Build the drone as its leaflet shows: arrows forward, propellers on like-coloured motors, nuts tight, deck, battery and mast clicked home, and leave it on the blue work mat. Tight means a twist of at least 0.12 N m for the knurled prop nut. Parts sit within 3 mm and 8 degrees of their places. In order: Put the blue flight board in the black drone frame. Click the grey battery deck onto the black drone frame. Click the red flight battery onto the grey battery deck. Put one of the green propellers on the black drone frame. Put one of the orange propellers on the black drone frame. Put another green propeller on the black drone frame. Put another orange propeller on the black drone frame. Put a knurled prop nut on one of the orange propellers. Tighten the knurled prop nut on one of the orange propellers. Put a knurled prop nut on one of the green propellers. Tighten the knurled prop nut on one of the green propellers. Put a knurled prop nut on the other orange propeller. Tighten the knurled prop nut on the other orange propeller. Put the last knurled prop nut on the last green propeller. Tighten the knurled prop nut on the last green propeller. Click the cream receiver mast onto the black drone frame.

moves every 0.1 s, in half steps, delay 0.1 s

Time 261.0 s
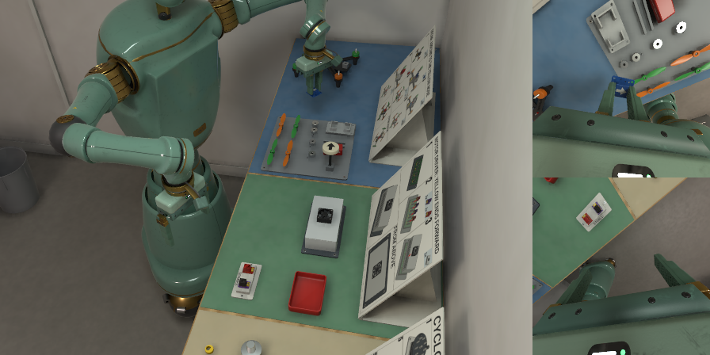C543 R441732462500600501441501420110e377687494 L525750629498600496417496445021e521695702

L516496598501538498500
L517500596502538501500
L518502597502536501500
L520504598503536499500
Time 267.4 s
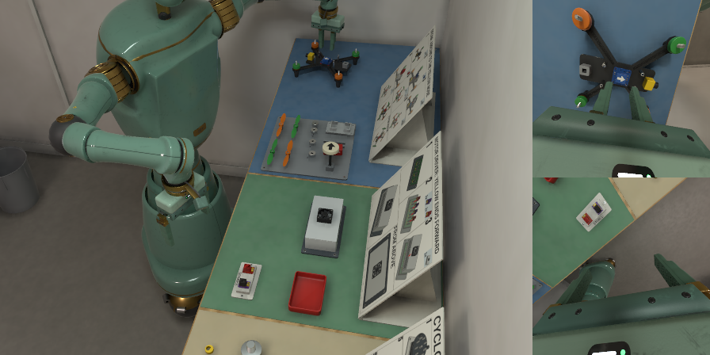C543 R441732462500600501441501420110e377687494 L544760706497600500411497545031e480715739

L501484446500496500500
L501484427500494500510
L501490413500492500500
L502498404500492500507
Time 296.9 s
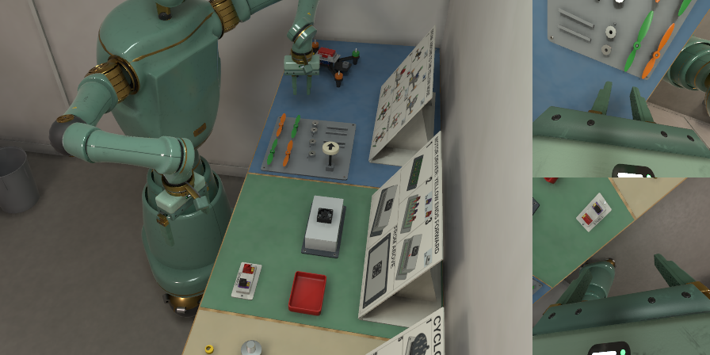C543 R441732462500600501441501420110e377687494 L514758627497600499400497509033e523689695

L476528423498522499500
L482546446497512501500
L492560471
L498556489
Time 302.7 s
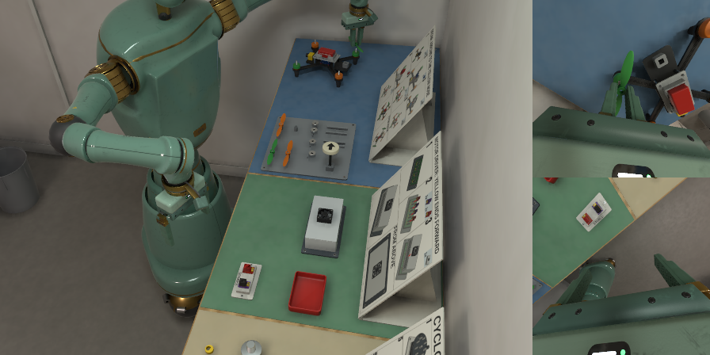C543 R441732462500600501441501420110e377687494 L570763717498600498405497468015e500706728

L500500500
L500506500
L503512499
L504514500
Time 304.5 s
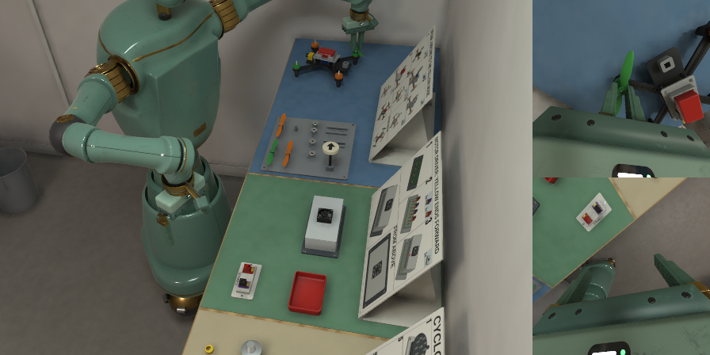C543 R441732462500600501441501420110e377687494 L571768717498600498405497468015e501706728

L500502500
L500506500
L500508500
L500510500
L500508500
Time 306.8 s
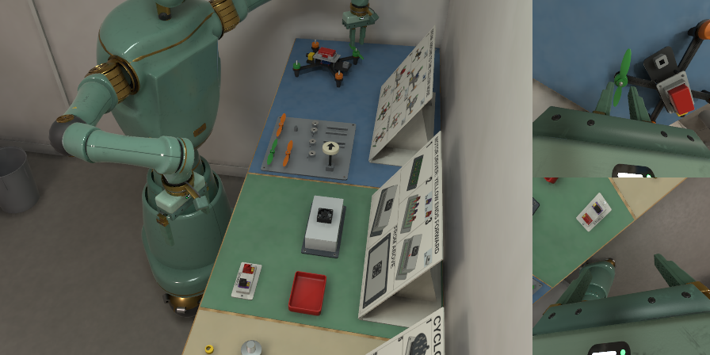C543 R441732462500600501441501420110e377687494 L571761717498600497405497468026e500706728

hold
hold
hold
L498484499
L496470495
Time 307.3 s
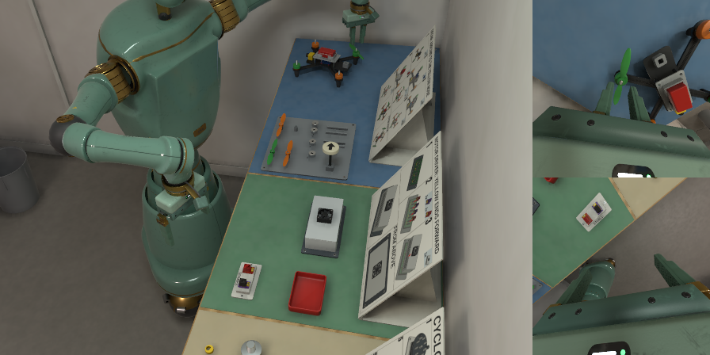C543 R441732462500600501441501420110e377687494 L571761717498600498405497468026e500705728

L483466478500502500500
L466472457500506500500
L452484438500510500500
L445496427500512500500e479518510
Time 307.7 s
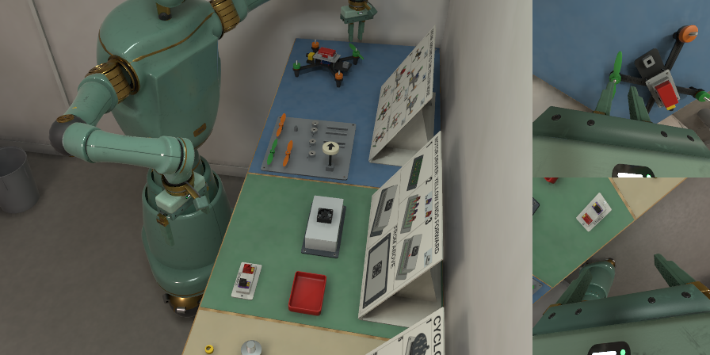C543 R441732462500600501441501420110e377687494 L566754710498600498404498471026e497707730

L439502421499512502500
L439502421499512502500
L439502421499514502500
L441502422499514502500
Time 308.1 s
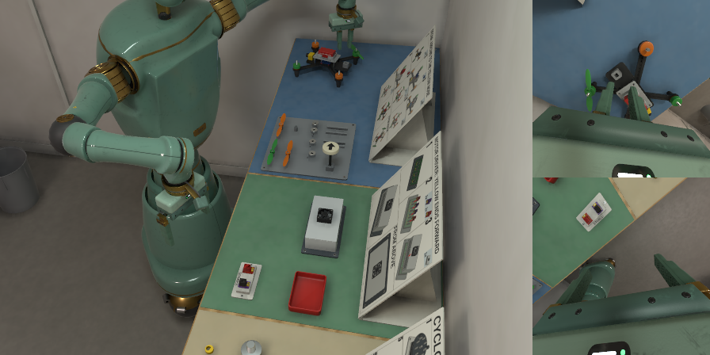C543 R441732462500600501441501420110e377687494 L554755693498600499402498480026e495708732

L440502419499512502500
L439502418499514502500
L440502419498514503500
L439504421498512503500
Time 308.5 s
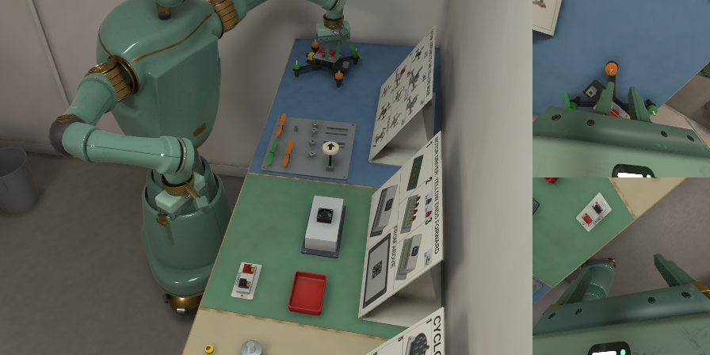C543 R441732462500600501441501420110e377687494 L542755676498600499401498490026e498706730

L439504421499512502500
L439504421499514502500
L439502421497514501500
L439502421497514501500
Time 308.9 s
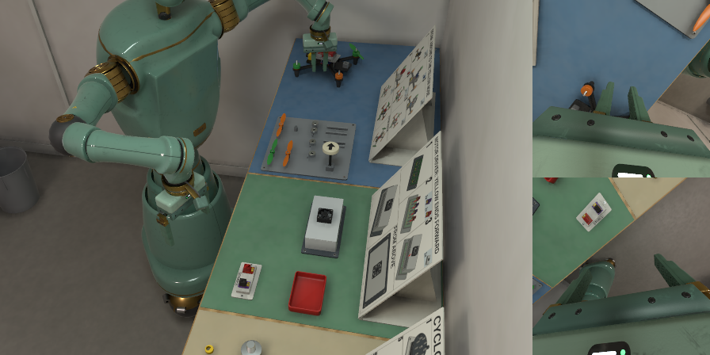C543 R441732462500600501441501420110e377687494 L529756659497600499400497499026e505702724

L440502419499514502500
L439504418499514502500
L439504421499512502500
L438504422499512502500
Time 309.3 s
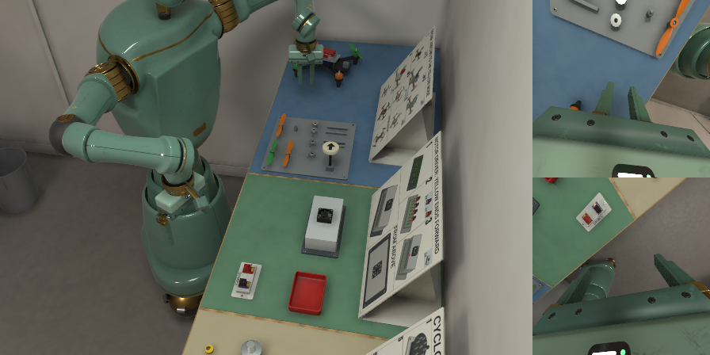C543 R441732462500600501441501420110e377687494 L517757642498600499400498509026e517697710

L440502423499514502500
L439506421499514502500
L440518423e532446390
L445532429497504501500
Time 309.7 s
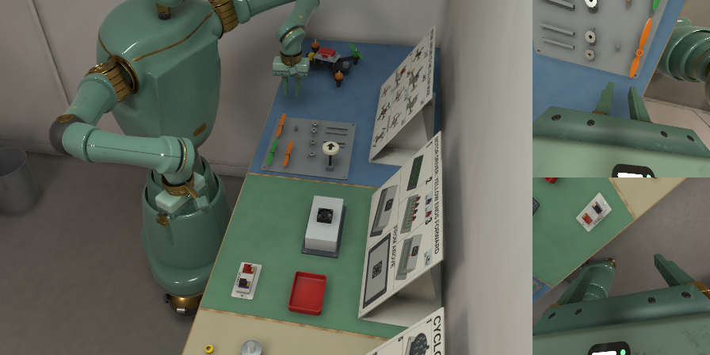C543 R441732462500600501441501420110e377687494 L504758625497600500402497518026e526690687

L465548454
L482564479
L496558495
L497542501
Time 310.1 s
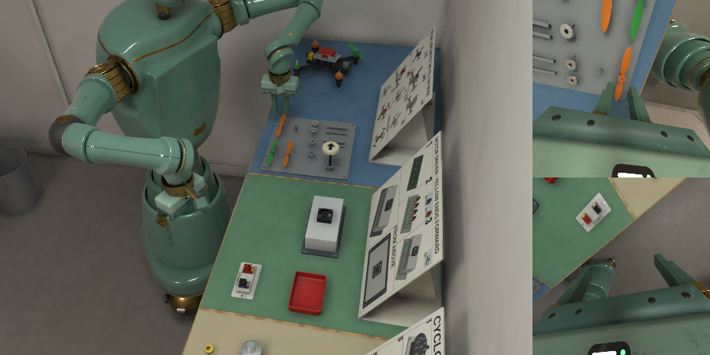C543 R440732461500600501441501420110e377687494 L498767617497600500402498519026e528691677

L497522501
hold
hold
hold
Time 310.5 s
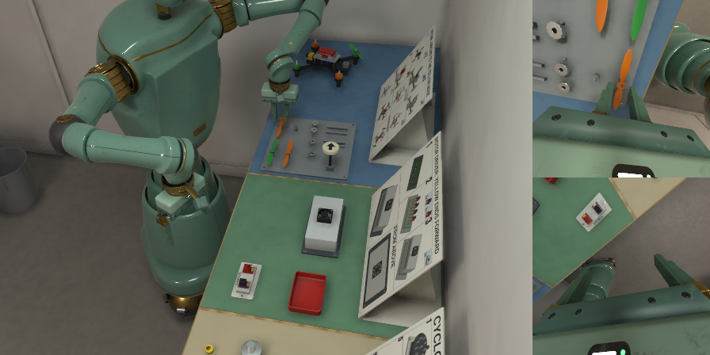C543 R441732462500600501441501420110e377687494 L498773617497600499402497519026e529695676

L500510500
L500520500500500500497
L499524502
L501524503
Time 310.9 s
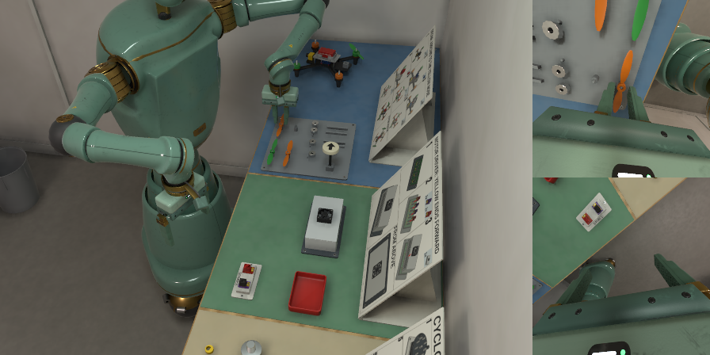C543 R441732462500600501441501420110e377687494 L498776617497600499402497519023e529697676

L499514502
hold
hold
L499500502500500500494
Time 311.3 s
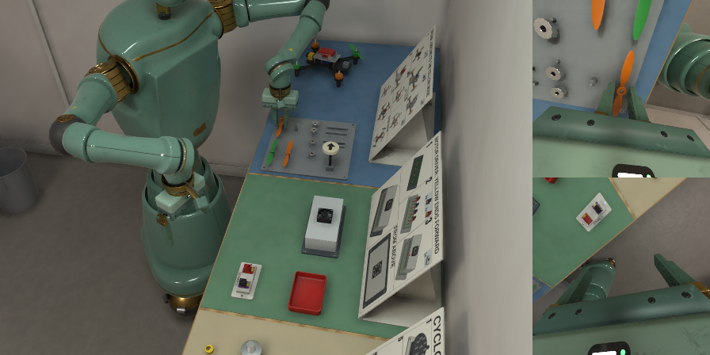C543 R441732462500600501441501420110e377687494 L498779617497600499402497519023e529699675

hold
L500500500500500500494
L500498500500500500494
hold
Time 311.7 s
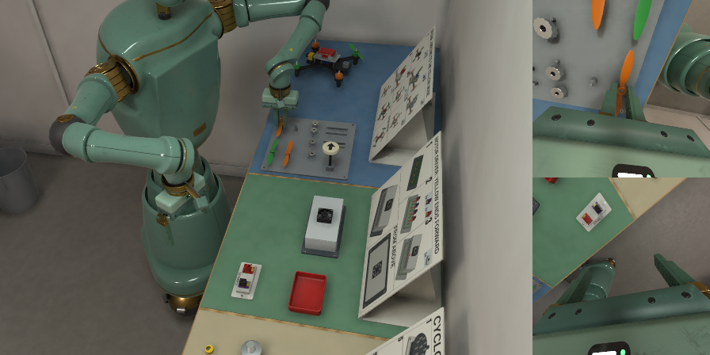C543 R441732462500600501441501420110e377687494 L498779617497600499402497519015e529699675

hold
L499500502500500500494
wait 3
L500482500
L500464500
L500446500
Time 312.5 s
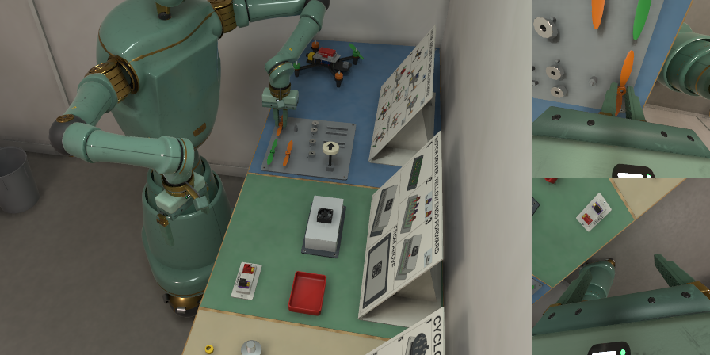C543 R441732462500600501441501420110e377687494 L498776617497600499402497519015e529697676

L502432504
L510424521500506500500
L524426541500512500500
L537446561502518501500
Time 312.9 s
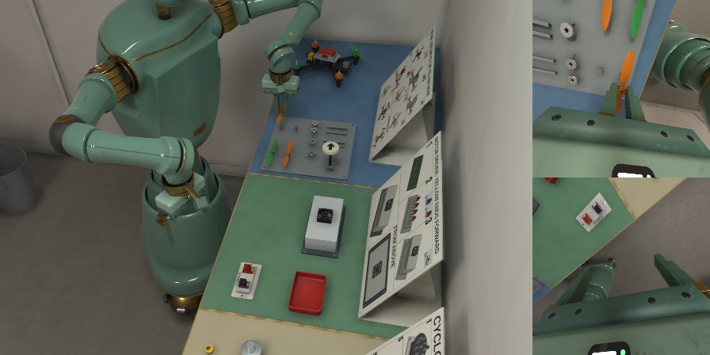C543 R441732461500600501441501420110e377687494 L500762620497600498403498522015e526689686

L547468578503522499500
L550482585503526499500
L551488587503528499500
L549488586501526498500
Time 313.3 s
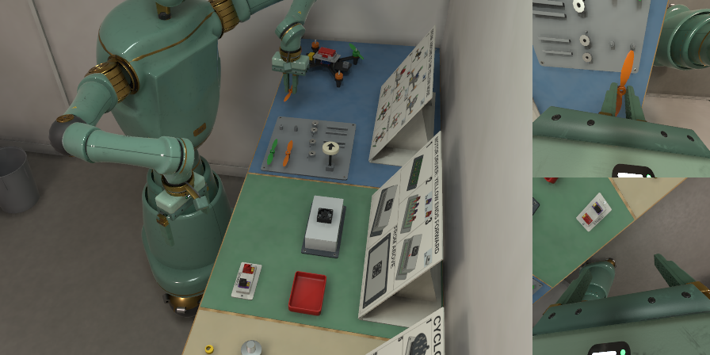C543 R441732462500600501441501420110e377687494 L510755636496600499408497539015e517694709

L550488585501526498500
L551490587503526499500
L548492592503528499500
L539494594503528499500
